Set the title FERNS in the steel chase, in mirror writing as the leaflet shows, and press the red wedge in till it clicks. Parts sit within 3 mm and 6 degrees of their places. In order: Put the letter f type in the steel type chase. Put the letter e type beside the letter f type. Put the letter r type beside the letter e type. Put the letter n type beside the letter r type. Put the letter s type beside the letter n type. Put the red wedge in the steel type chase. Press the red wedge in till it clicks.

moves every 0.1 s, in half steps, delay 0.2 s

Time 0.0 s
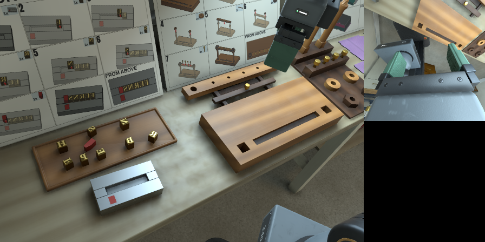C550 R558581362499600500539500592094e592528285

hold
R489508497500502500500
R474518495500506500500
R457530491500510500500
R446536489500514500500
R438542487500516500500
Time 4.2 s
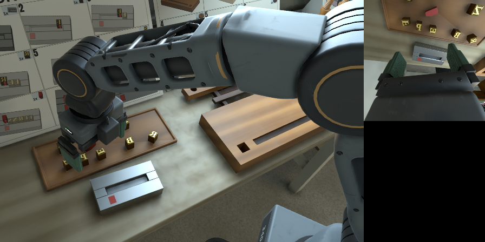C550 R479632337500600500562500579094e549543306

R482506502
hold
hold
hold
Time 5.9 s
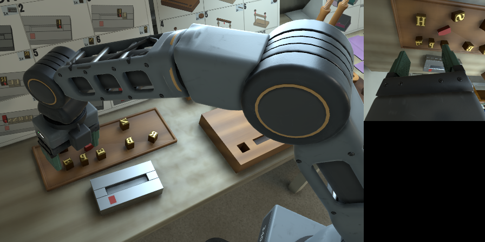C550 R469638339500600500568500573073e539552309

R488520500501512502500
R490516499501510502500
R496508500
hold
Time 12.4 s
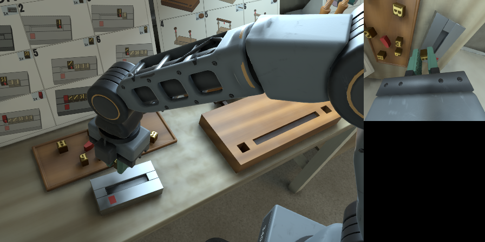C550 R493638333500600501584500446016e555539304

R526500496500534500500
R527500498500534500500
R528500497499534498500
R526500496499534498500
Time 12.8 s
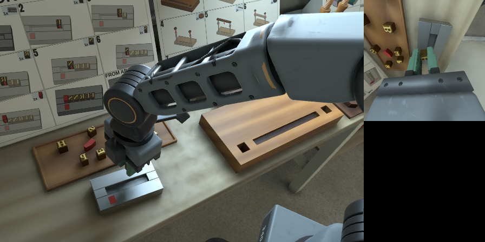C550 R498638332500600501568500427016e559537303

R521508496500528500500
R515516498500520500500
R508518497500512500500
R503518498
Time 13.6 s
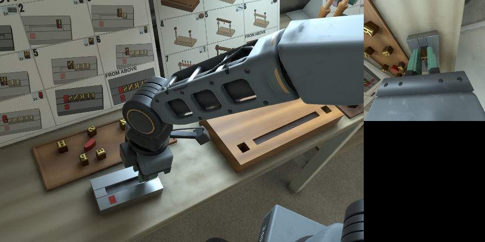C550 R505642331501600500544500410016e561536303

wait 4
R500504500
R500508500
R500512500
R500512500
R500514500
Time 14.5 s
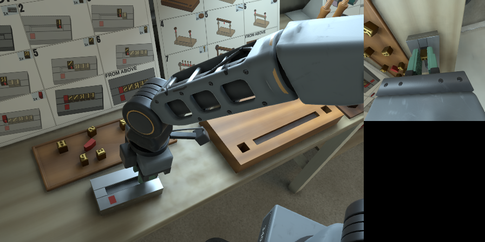C550 R505643331501600500544500410016e560536303

R500514500
R500512500
R500508500
R500504500
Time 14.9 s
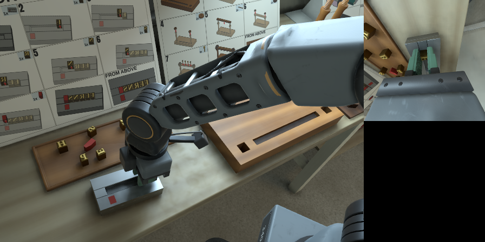C550 R505645331501600500544500410016e558537304

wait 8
R501502502
hold
hold
R501504502500500500514
R501504502500500500508
hold
hold
hold
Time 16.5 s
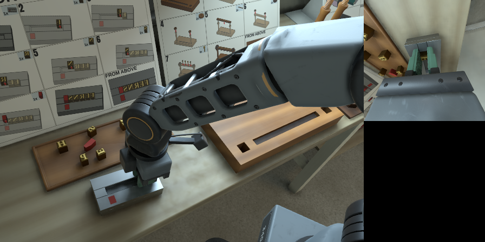C550 R505647331500600500544500410016e558537304

hold
hold
hold
R500488500
R499478498
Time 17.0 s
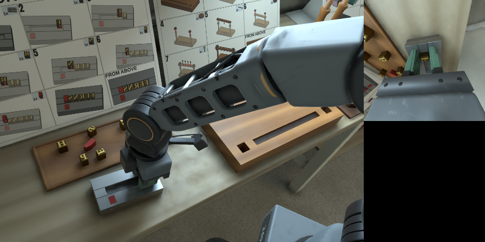C550 R505647331501600500544500410024e558538304

R497468502500496500500
R493466504502490499500
R489476509503480501500
R485490509504470500500
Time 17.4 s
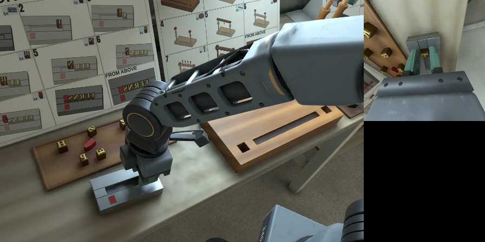C550 R505644331500600500544500410024e560536303

R484500512503466498500
R481500512503466498500
R483500511504466500500
R483502511504466500500
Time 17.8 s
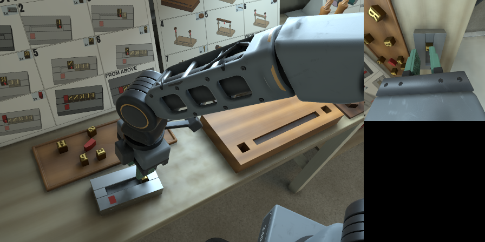C550 R502640333501600503561502421024e560536303

R484502512504466500500
R481500512503466498500
R481498512503466498500
R483500511504466500500
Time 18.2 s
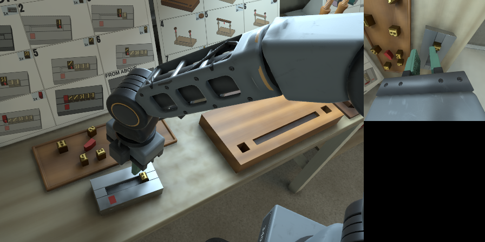C550 R498640336501600506579503438024e557538304

R484500512503466501500
R484500512504466500500
R482500513504468500500
R481500512504468500500
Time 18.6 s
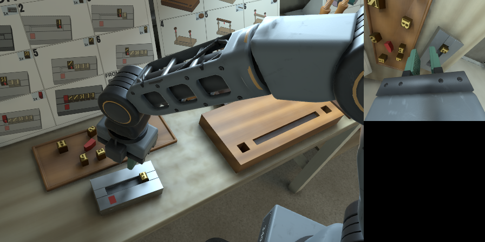C550 R495640338499600508592504460024e555539305

R481500512503466498500
R481500512503466498500
R483500511504466500500
R481500512503466501500
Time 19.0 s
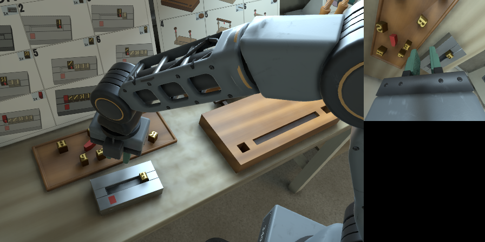C550 R491640341498599511599504483024e553541306

R481500512503466501500
R481500512504466500500
R483500511504466500500
R480500510503468498500
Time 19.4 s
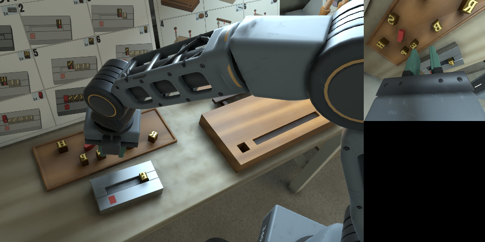C550 R487640343495599512600504508024e551542307

R481500512503468498500
R481500512504466500500
R481500512504466500500
R483502511504468500500
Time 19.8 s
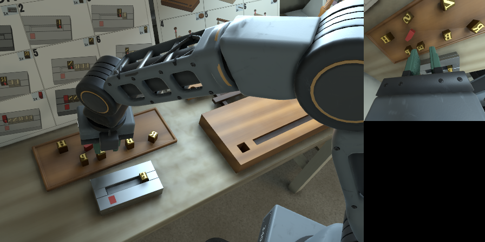C550 R483640346494599514595502532024e549544308

R485508509503472501500
R488512507502478499500
R493516504502488499500
R498516501
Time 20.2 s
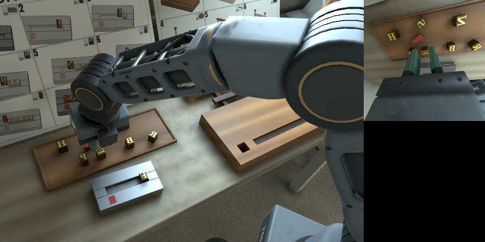C550 R480641348491598515586501551024e547545309

R500510500
hold
hold
hold
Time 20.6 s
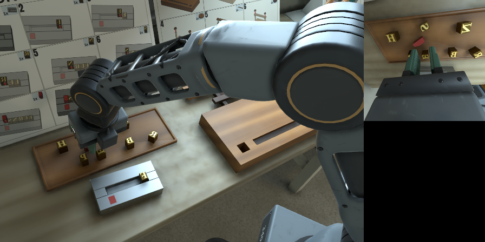C550 R479644349490598515582500558024e545547310

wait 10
R500504500
R502508499
R502512499
R502512499
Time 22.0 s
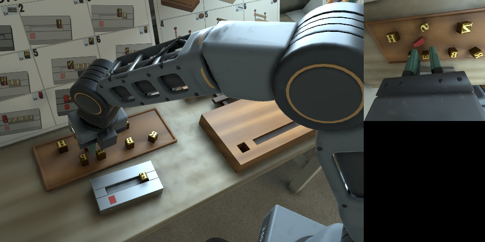C550 R479644349490598515582500557024e545547310

R500514500
R500514500500498500500
R500512500
R502510499
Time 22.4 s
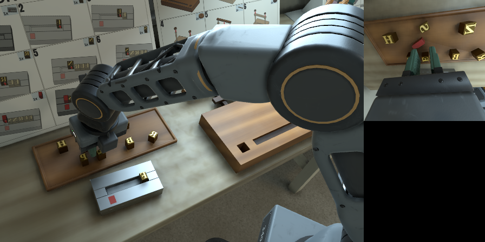C550 R479647348490598515582500558024e544548310

hold
R500502500
hold
hold
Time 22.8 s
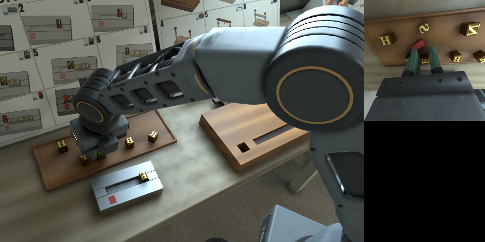C550 R479649348490598515581500558024e544548311

R500500500500500500496
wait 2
R500500500500500500496
hold
R500498500500500500496
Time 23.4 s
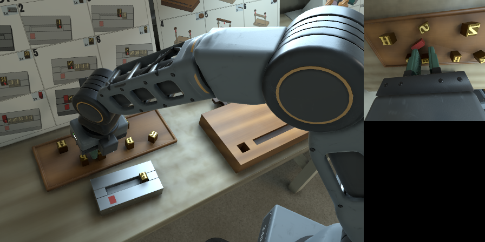C550 R479649348490598515581500558017e544549311

hold
R500500500500500500496
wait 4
R500498500500500500505
hold
hold
hold
R500490500
R500478500
R500462500
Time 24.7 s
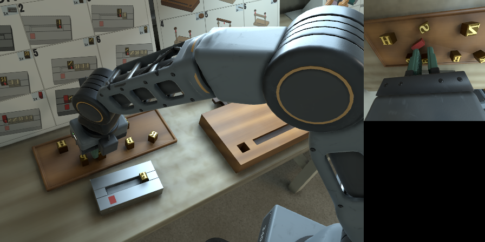C550 R479648348490598515581500558016e544548311

R502454499500498500500
R504458495500488500500
R510472489500478500500
R512488485500472500500
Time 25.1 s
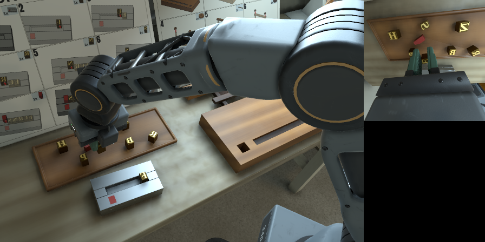C550 R479640348489598515580500559016e547546309

R516496483500468500500
R516500483499466498500
R517500485500466500500
R517500485500466500500
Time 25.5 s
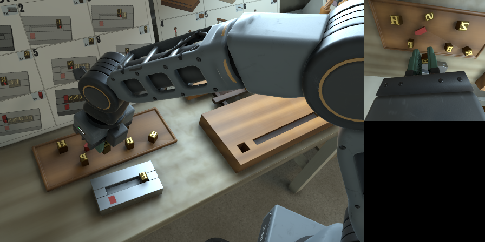C550 R482638345486598512566500575016e550542307

R516500483500466500500
R516498483499466498500
R516500483499466498500
R516498483498468501500
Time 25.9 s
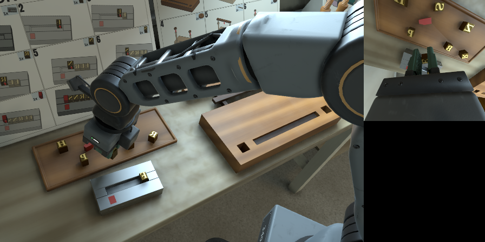C550 R484638342484598509548500588016e554540306

R517500485498466501500
R517500485500466500500
R516500483500466500500
R517500482500466500500
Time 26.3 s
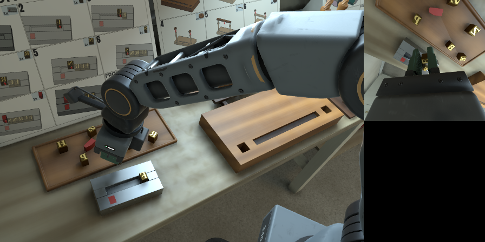C550 R488638339482598504522500598016e556538305

R518498484500466500500
R517498485500468500500
R516500483500468500500
R517500482499466498500
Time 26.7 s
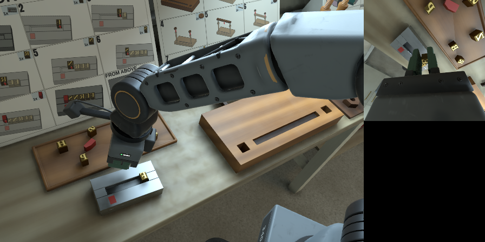C550 R491638335482598500498500600016e559537304

R517498482500466500500
R517500485500466500500
R516502483500468500500
R513508487500472500500
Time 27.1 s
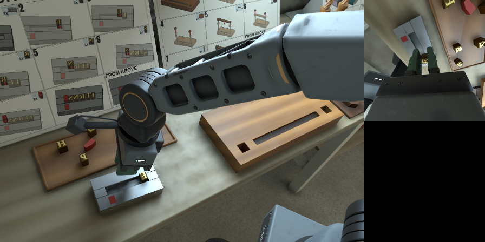C550 R495638332482598495473500596016e561535303

R510516489500480500500
R504520495500490500500
R502516499
R502510499
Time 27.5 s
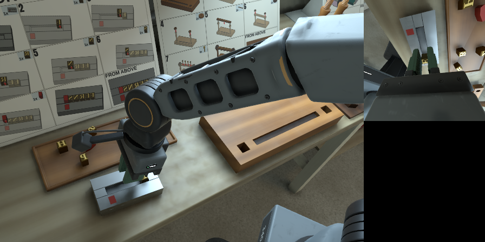C550 R497640329484598492457500590016e562535302

hold
R500500500
hold
hold
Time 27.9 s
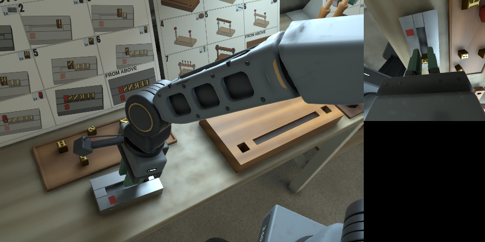C550 R497642329484598492456500590016e561536303

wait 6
R500502500
R500504500
R499508498
R499512498
R500512500
R501512502
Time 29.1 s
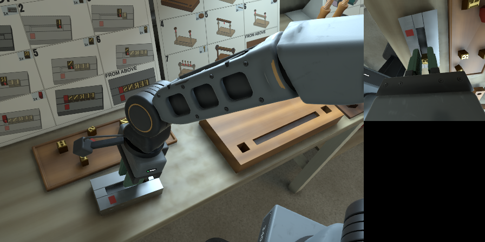C550 R497642329484598492456500590016e560536303

R501510502
R500508500
R503504501
hold
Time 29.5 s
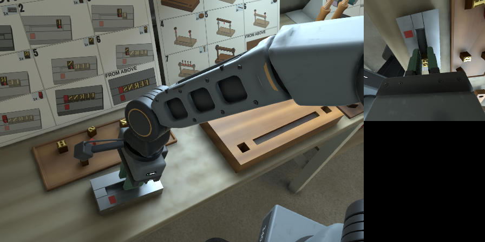C550 R497645329484598492456500590016e559537304

R504502502
R504502502
hold
hold
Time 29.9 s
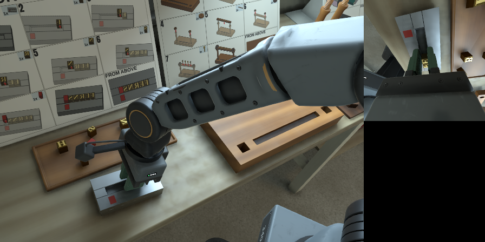C550 R498646329484598492456500590016e559537304

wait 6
R502502499499500498515
R500502500499500498509
hold
hold
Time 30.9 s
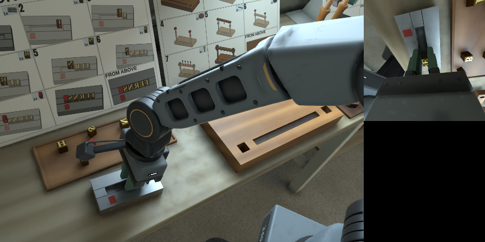C550 R498646329484598492456500590016e559537304

hold
R500500500
hold
hold
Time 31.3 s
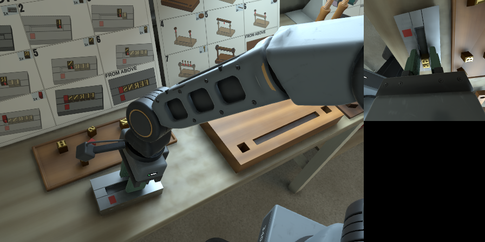C550 R498646329484598492456500590025e559537304

R500490500
R500478500
R500466504501502502500
R502462511500506500500
R505472523500516500500
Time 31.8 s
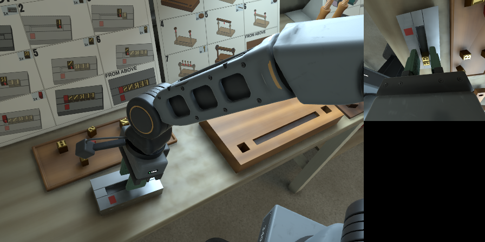C550 R498643329484598492456500590025e560536304

R505490535500526500500
R506500541500532500500
R506502541500532500500
R506502541500532500500
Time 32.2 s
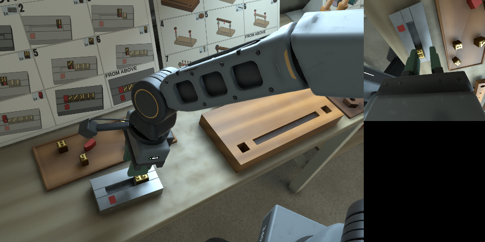C550 R499639335483598494469500595025e563535303

R507502542500532500500
R509502541500532500500
R508502540500532500500
R506502541502532499500
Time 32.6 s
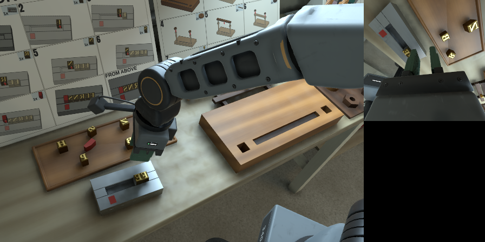C550 R501639343482598498492500600025e563536306

R506500541502532499500
R506500541500532500500
R506502541500532500500
R506502541500532500500
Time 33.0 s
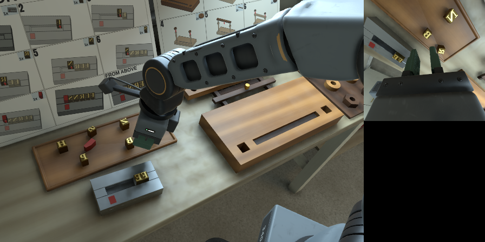C550 R502639352482598503516500599025e563537309

R507502538500532500500
R507510531500526500500
R506518525502518499500
R503518512
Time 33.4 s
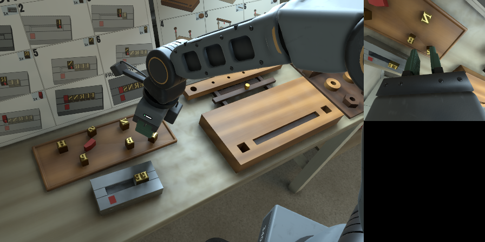C550 R504640360483598506538501593025e562538312

R500516504
R500510500500500500500
hold
hold
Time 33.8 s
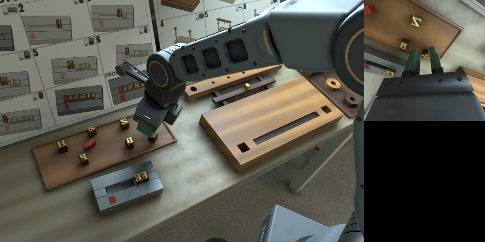C550 R504644362484598508543500590025e560540315

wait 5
R500506500
R500512500
R502516499
R501518497
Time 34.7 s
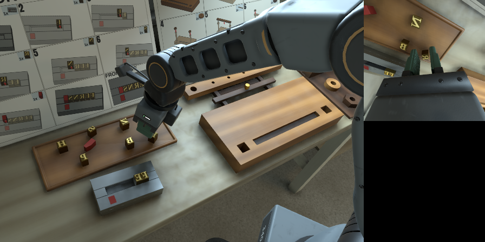C550 R504644362484598508543500590025e560540315

R501516497
R500514500
hold
R500504500
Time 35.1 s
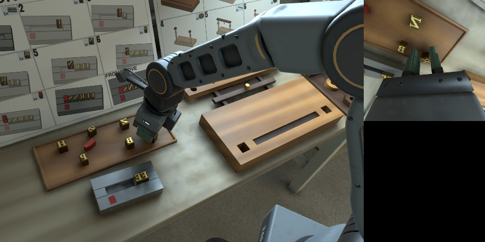C550 R504648362484598508543500590025e559541316

hold
hold
R500500500500500500496
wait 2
R500500500500500500505
R500500500500500500505
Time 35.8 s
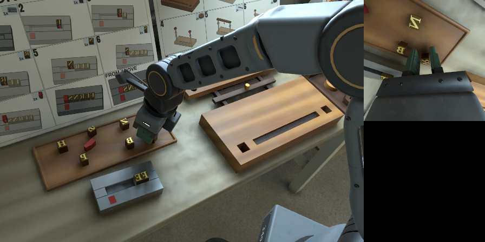C550 R504649362484598508543500590025e558542316

R500500500500500500505
R500500500500500500505
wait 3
R500490500
R500476500
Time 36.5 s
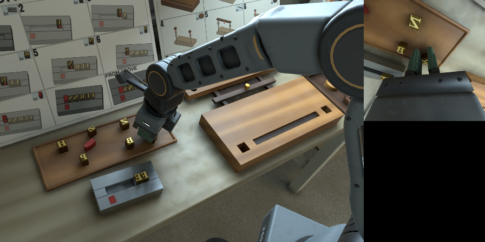C550 R504649362484598508543500590016e558542316

R501460502
R501452497500498500500
R496458486500488500500
R492470472500478500500
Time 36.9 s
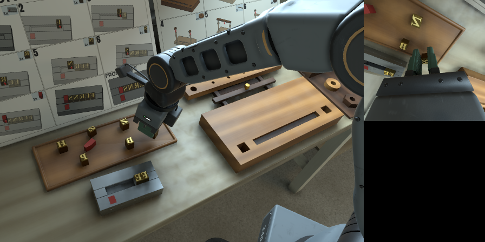C550 R505643362484598508543500590016e560540315

R487486461500472500500
R487496456500468500500
R486500455500466500500
R486498455498466501500
